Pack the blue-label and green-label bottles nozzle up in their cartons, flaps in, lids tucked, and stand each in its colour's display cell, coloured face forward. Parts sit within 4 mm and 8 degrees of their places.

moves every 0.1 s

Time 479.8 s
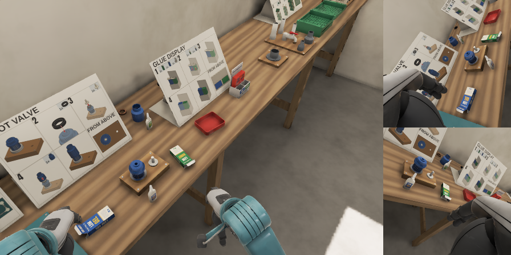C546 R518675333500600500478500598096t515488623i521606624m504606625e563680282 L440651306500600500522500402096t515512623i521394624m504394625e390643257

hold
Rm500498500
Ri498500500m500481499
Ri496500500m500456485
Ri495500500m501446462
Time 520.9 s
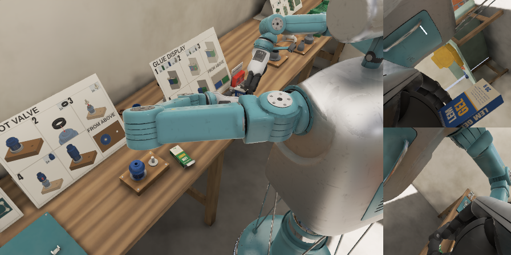C546 R553652440489598486451482415014t515526624i516567626m506543574e637613480 L546661447550514586413500550035t516479624i521429626m504429625e475618361

R494499503
R495496503 Lt500487498i500510498
R495495503
R495494503
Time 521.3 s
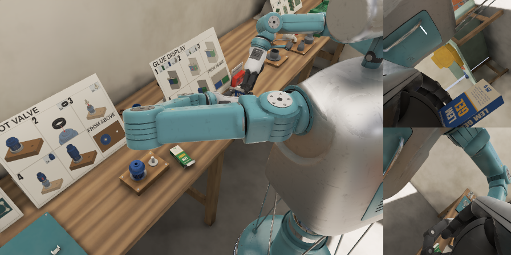C546 R551651441489598486451482415014t515526624i516567626m506543574e635613479 L546661447550514586413500550035t515479624i522430626m504429625e475618361

R494495503
R494498503
R493500504
R493501504
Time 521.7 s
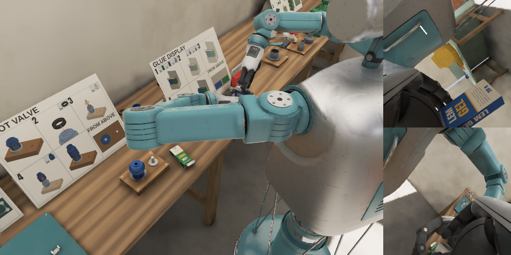C546 R548650442489598486451482415014t515526624i516567626m506543574e632613478 L546661447550514586413500550035t515479624i522430626m504429625e475618361

R494502503e494498497
R495503503
R495503504
R496502506501501500500
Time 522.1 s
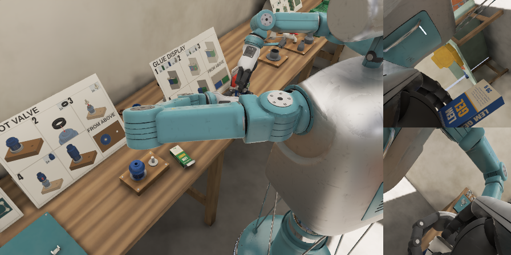C546 R546651444489598486451482415014t515526624i516567626m506543574e630613476 L546661447550514586413500550035t515479624i522430626m504429625e475618362

R498499507
R501498508500500500500
R504499509498500501500
R506500510494500504500
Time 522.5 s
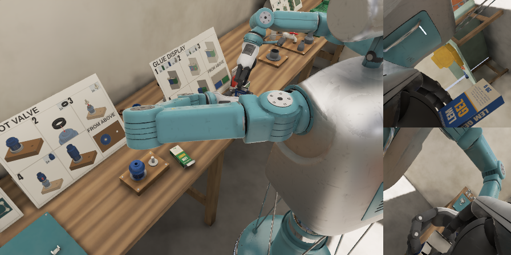C546 R546650447488598486451482415015t515526624i515569626m506543574e631613477 L546661447550514586413500550035t515479624i522430626m504429625e475618362

R506501510491500506500
R506503510488499507500i499497499
R506504509487499507500
R505503507488500507500i500496499
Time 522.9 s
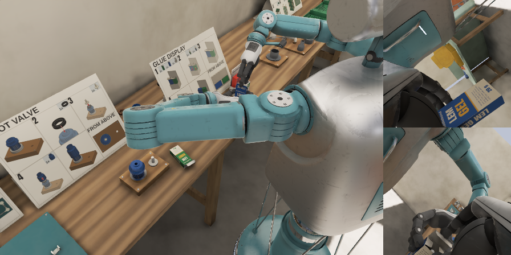C546 R548650450479593470454463419014t515526624i515568625m506543574e635622478 L546661447550514586414500550035t515479624i522430626m504429625e475618362

R503501505491500505500i500499500
R502500503495500503500
R500500500
R500500500500500500500
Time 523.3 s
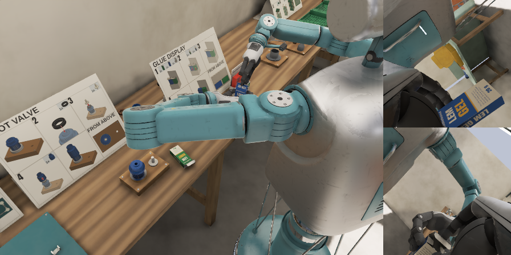C546 R549650452474589462456454423014t515526624i515567625m506543574e637627478 L546660447550514586413500550035t515479624i522430626m504429625e475618362

hold
R500500500
hold
Rt500504500i500495500
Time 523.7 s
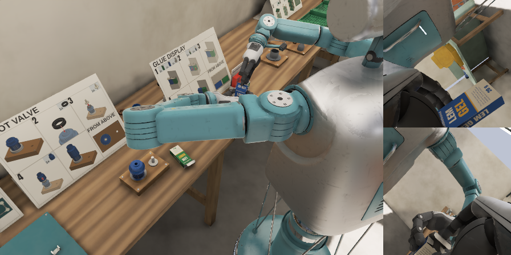C546 R549651452475589462456454423014t515526624i515567625m506543574e637626478 L546661447550514586413500550035t515479624i522430626m504429625e475618362

Rt500509500
Rt500504500i500495500
Rt500504500i501494500
Ri500497500
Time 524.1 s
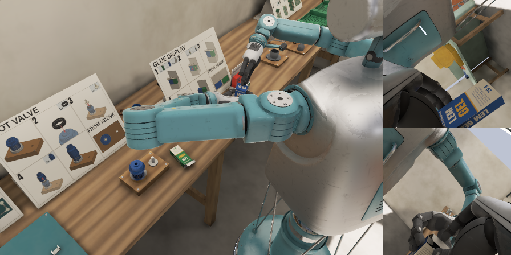C546 R549651452475589462456454423005t515532624i515561626m506543574e637626478 L546661447550514586413500550035t515479624i522430626m504429625e475618362

Rt501504499i501496499m500500499
Rt500501500i500498500m500501500
Ri500498500m500500501
Rt500504499i500495499m500500499 Lt502486497i499509498
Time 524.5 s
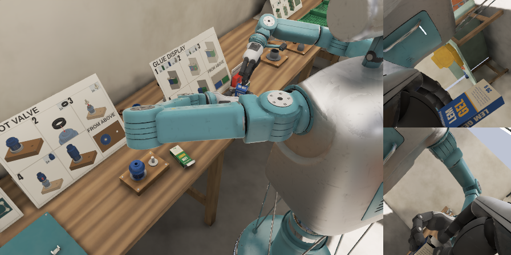C546 R549651452475589462456454423002t515534624i516558626m506544574e637626478 L546661447550514586413500550035t515479624i522430626m504429625e475618362

Rt500502500i500499500m500500501
Rt500503499i500497499m500500499
Rt500499501i500502501m500500501
hold
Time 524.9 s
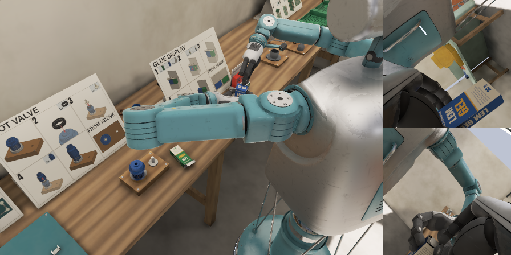C546 R549651452475589462456454423000t515537624i516556625m506544574e637626478 L546661447550514586413500550034t516479624i521430626m504429625e475618362

hold
Ri500501500
hold
R499500499
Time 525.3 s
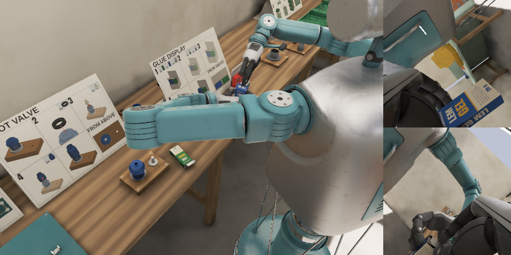C546 R549651452475589462456454423000t515536625i516558626m506544575e637626478 L546661447550514586413500550034t516479624i521430626m504429625e475618362

R498499499501499498500
R497499498502498498500e494491499
R497500497
R498501496501500499500
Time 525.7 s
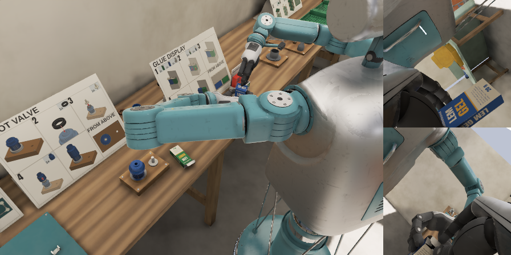C546 R547650451477590463457456421000t515535625i516558626m506544575e635624478 L546661447550514586413500550034t516479624i521430626m504429625e475618362

R498501496502500499500
R497501496503500498500
R497501496504500498500
R498501497504500498500
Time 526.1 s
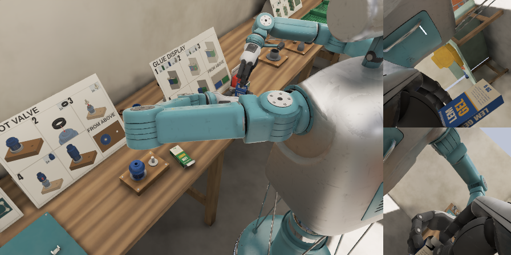C546 R547651449479592467455461419000t515535625i516558626m506544575e634623478 L546661447550514586413500550034t516479624i521430626m504429625e475618362

R500501499503500498500 Lt500487497
hold
R500501500501500500500
hold
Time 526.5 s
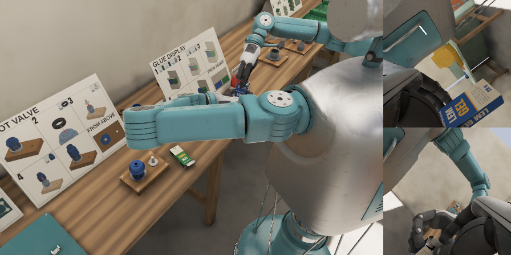C546 R547651449481593470455464418000t515535625i516558626m506544575e633621478 L546661447550514586413500550035t516479624i521430626m504429625e475618361

hold
R500501500501500499500t500501500i500495500
R500502500502500499500
R500502500502500499500i501493500
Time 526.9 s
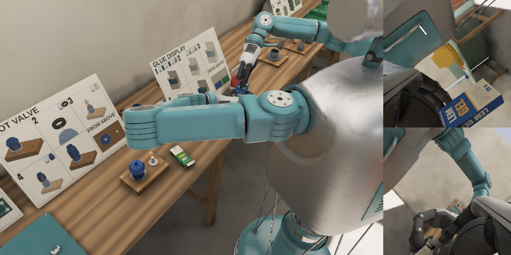C546 R547651449481594471455466418000t515536625i516555626m506544575e633621478 L546661447550514586413500550035t516479624i521430626m504429625e475618362

R500501501502500499500t500504499i501496498m500500499
R501501501501500499500i501497498m500500497
R501501501i500499499
R501501502i500500499m500500497
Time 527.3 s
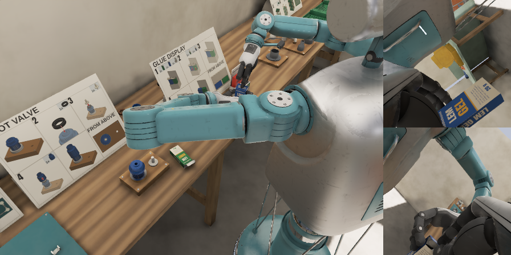C546 R547652449482595473454468417000t515536625i517552626m506544572e633620478 L546661447550514586413500550035t516479624i521430626m504429625e475618362

hold
R501501502
R501501502
R501501502
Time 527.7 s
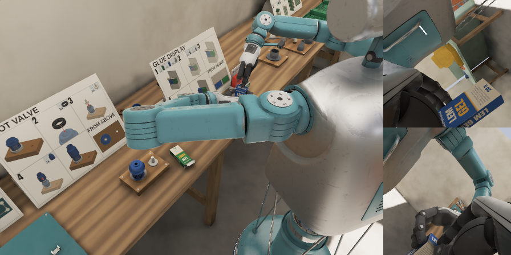C546 R547652450482595473454468417000t515537624i517550625m506544571e633620478 L546661447550514586413500550035t516479624i521430626m504429625e475618362

R500500501t500507499i500497499m500500499
hold
Ri500498499
R500500500t500508499i500497499
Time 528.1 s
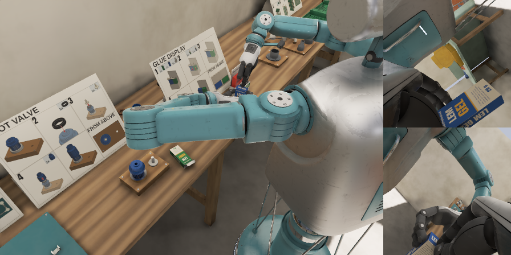C546 R547652451482595473454468417000t515538625i517549625m506544570e634620478 L546661447550514586413500550035t516479624i521430626m504429625e475618362

Ri501496499
hold
Rt500505499i500501500
Ri500499500m500500502
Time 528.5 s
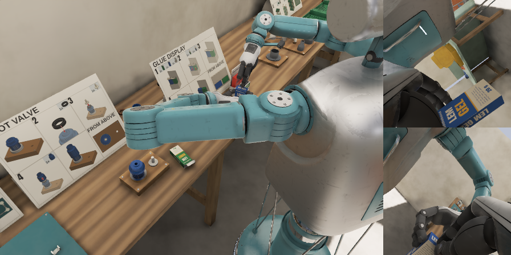C546 R547652451482595473454468417000t515540626i517551625m506544570e634620478 L546661447550514586413500550035t516479624i521430626m504429625e475618361

hold
R500500501t501504499i500499500m500500502
R500501502t500499499i499502500m500500502
R500500501t500494499i499506500m500500502
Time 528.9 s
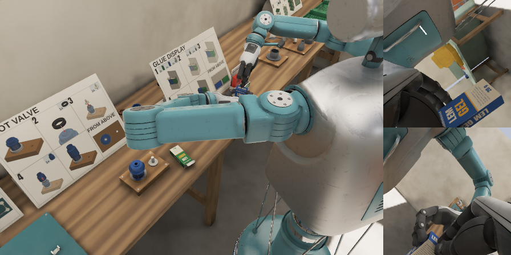C546 R547652451482595473454468417000t515540625i517552626m506544572e634620478 L546661447550514586413500550035t516479624i521430626m504429625e475618361

R500497500t500493499i498510500m500500502
R499490498503500498500
R498483495508500495500i499505499
R497484494508500495500i500501499
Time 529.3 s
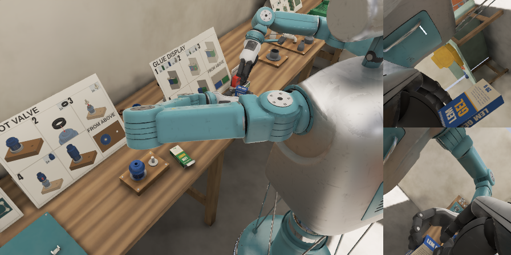C546 R547648451486596478453474416003t515534624i515561626m506544574e632616477 L546661447550514586413500550035t516479624i521430626m504429625e475618362

R498491496504500498500
hold
hold
hold
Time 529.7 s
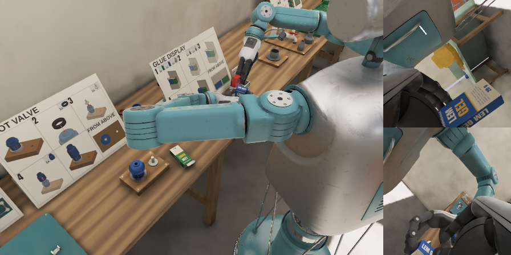C546 R547646450487597481453478415003t515534624i516560625m506544574e631613477 L546661447550514586413500550035t516479624i521430626m504429625e475618362

L500500500t499487497
Le500503498
Le501509495
hold
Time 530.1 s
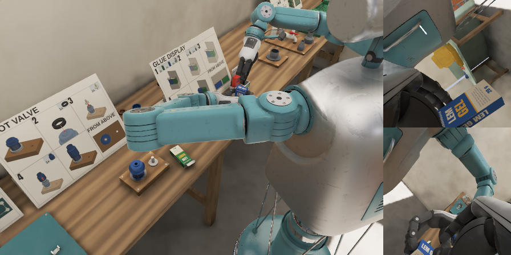C546 R547646450487597481453477415003t515534624i516560625m506544574e631613477 L546661447550514586414500550035t514479624i521430626m504429625e475620361

Le501508495
hold
Le501508494
Lt502487498
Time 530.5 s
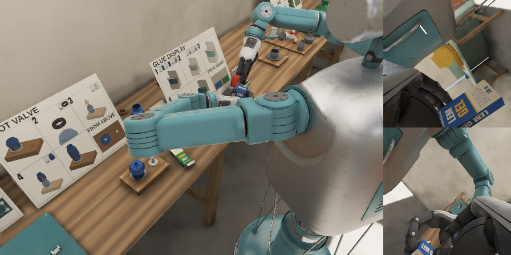C546 R547646450487597481453477415003t515534624i516560625m506544574e631613477 L546660447550514586413500550035t514479624i521430626m504429625e475623359

Le502510495
hold
Le502509496
hold
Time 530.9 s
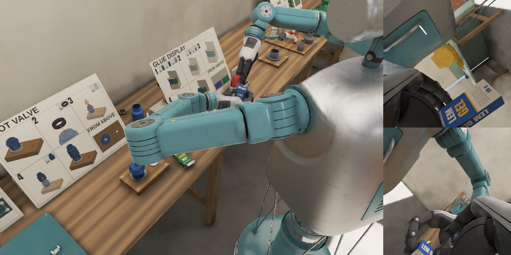C546 R547646450487597481453477415003t515534624i516560625m506544574e631613477 L546661447550514586413500550035t515479624i521430626m504429625e476626357

Le502509495
Le503511495
Le503511495
Le503510496
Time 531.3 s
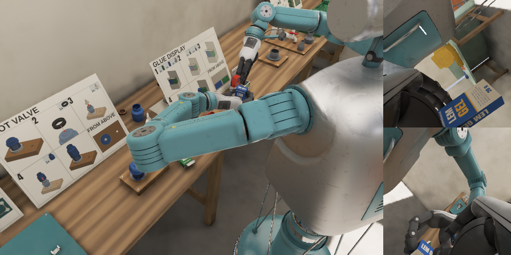C546 R547646450487597481453477415003t515534624i516560625m506544574e631613477 L546661447550514586414500550035t515479624i521430626m504429625e477630355

R500494500 L506504503500495500500
R500482499e499486499 L517510507499488500500
R500479499 L526514509498483500500
L528514511498481501500
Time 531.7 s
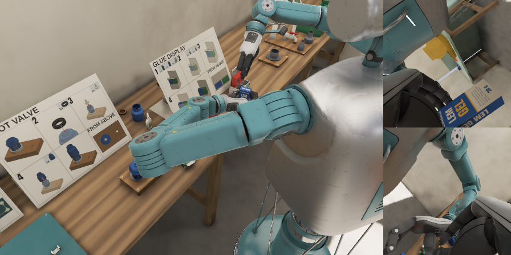C546 R547640449487597482453478415003t515534624i516560625m506544574e631609477 L551664450536515592407500537035t515479624i521430626m504429625e478635355

R500497500 L528514514498481501500
L527513519498481500500
L526510527498481499500
L526507536499481500500
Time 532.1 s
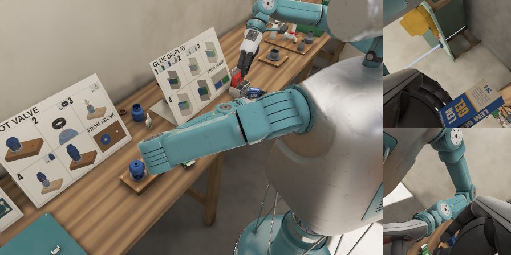C546 R547640449487597481453477415003t515534624i516560625m506544574e631609477 L562670459509518598400501509035t515479624i521430626m504429625e481646367

L526507543499482501500
L527508547499482501500e531529563
L526507549499482501500e539528560
L524506550499482501500e545525554
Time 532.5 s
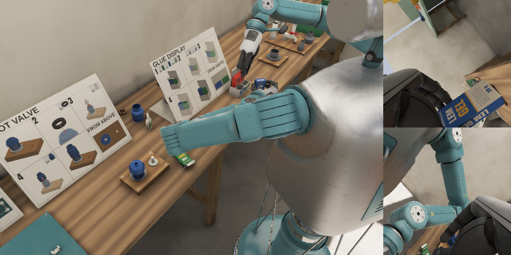C546 R547640449487597481453477415003t515534624i516560625m506544574e631609477 L572673478483519597402501482035t515479624i521430626m504429625e494658392

L520505547499482501500
L514504541499481501500
L508503535500481500500
L503503529501481500500
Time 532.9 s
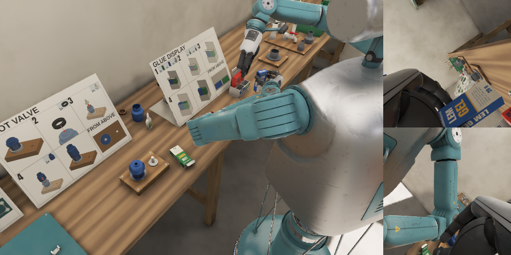C546 R547640449487597481453477415003t515534624i516560625m506544574e631609477 L577675496457519588410500456035t515479624i521430626m504429625e513666407

L500503526501481501500
L499503524501481502500
L497504524501481501500
L495507524501481501500e537497517
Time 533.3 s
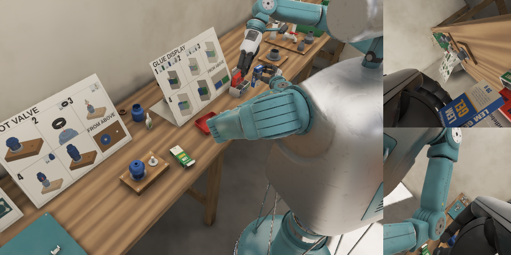C546 R547640449487597481453477415003t515534624i516560625m506544574e631609477 L575676506433518573426500432035t515479624i521430626m504429625e530670414

L493512521500485501500
L491517516500492501500t502487497
L492516509
L495508503
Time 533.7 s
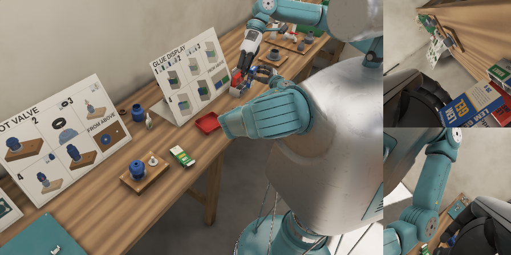C546 R547640449487597481453477415003t515534624i516560625m506544574e631609477 L571682512423517562437500422035t515479624i521430626m504429625e538669417

L499502501
hold
hold
L493505503506501502500
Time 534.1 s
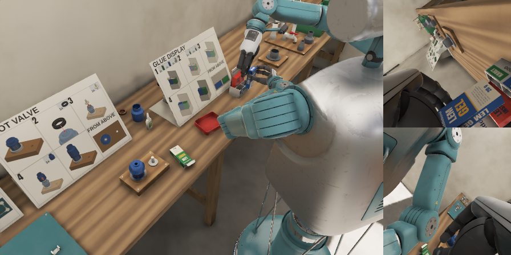C546 R547640449487597481453477415003t515534624i516560625m506544574e631609477 L571683513424516563437500423035t516479624i521430626m504429625e538669417

L486510506512501504500
L485511507511501504500
L488508507508501503500
L490507507506500503500
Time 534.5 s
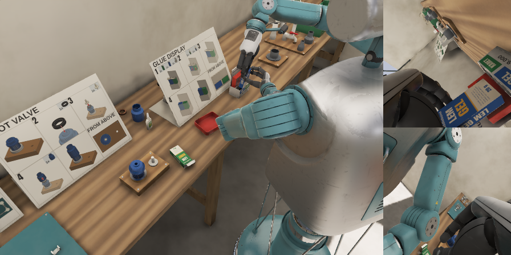C546 R547640449487597481453477415003t515534624i516560625m506544574e631609477 L565687516424502565436508424035t516479624i521430626m504429625e536670416

L493506506504500502500
L496503504502500501500
hold
hold
hold
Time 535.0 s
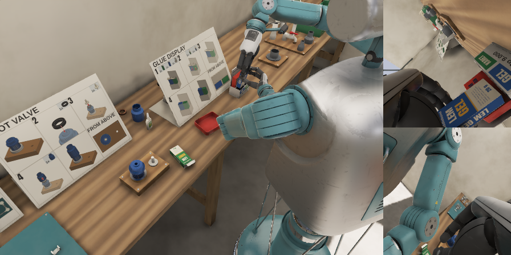C546 R547640449487597481453477415003t515534624i516560625m506544574e631609477 L563688517424499565436509424035t516479624i521430626m504429625e537669416

L500502499
L500504498
L500505498501500500500
L500504500
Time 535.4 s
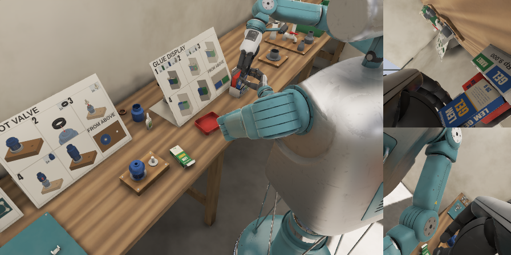C546 R547640449487597481453477415003t515534624i516560625m506544574e631609477 L563689517424499565436510424035t516479624i521430626m504429625e537670416

L500503499
L500503497
L500503496
L500502498
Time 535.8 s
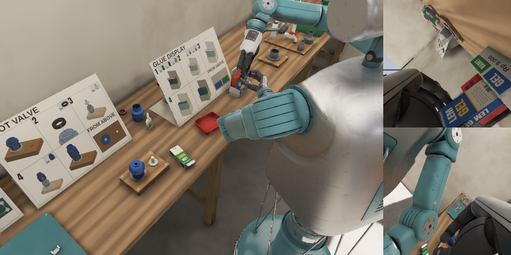C546 R547640449487597481453477415003t515534624i516560625m506544574e631609477 L563690516424499565436510424035t516479624i521430626m504429625e537670415

L500502501498500500500
L499503503496500499500
L499502505495500498500
L499502505494500498500
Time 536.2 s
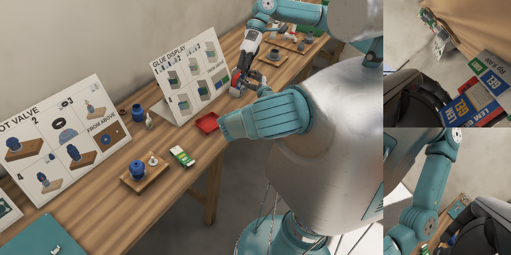C546 R547640449487597481453477415003t515534624i516560625m506544574e631609477 L563692517424504564436507424035t516479624i521430626m504429625e537670416

L499502505494501497500
L499502504494501497500
L498503504495500498500
L498503504495500498500
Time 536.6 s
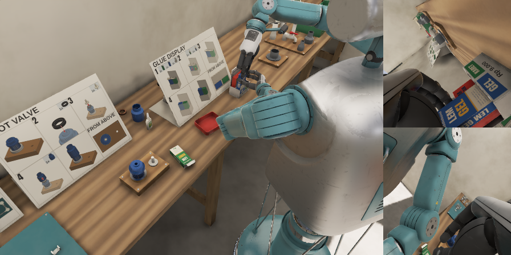C546 R547640449487597481453477415003t515534624i516560625m506544574e631609477 L562693519424512564436502424035t516479624i521430626m504429625e537669417

L499504504495500499500
L499504503496500499500
L499505502
L499506501499500499500
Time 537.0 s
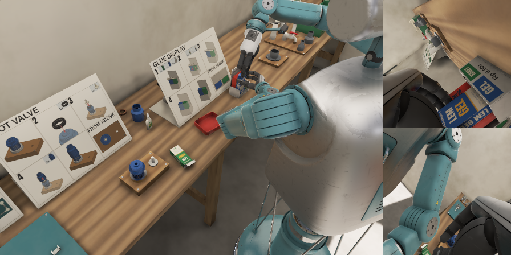C546 R547640449487597481453477415003t515534624i516560625m506544574e631609477 L562695520424516564436500424035t516479624i521430626m504429625e537669417

L500506500
L500506500t500487498
L500506500
L499506500i499510497m501503499
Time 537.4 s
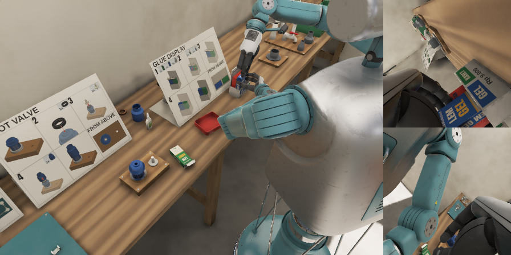C546 R547640449487597481453477415003t515534624i516560625m506544574e631609477 L562698520425516564436500424035t515479624i521430626m504429625e538669417

L499506500
L500506500
L501505499
L500505499
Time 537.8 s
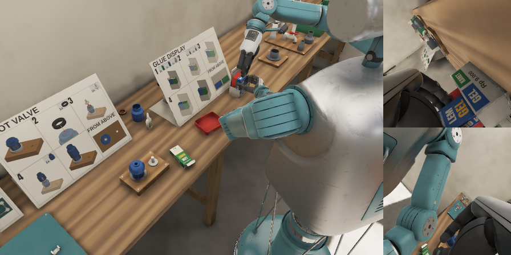C546 R547640449487597481453477415003t515534624i516560625m506544574e631609477 L562700520425516564436500424035t515479624i521430625m505429625e539669417

L500504500
hold
hold
hold
Lt502486497i499509498
